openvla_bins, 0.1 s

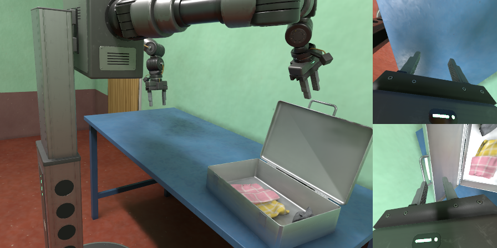R 407 -107 915, 40 77 50, -73 59 -34, 38. L -156 -110 1526, 5 99 13, 82 -11 57, 70. Base. Camera 541, 8 -95 -29

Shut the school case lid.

133 128 132 130 132 129 95 128 128 128 128 128 128 162 128 128 128
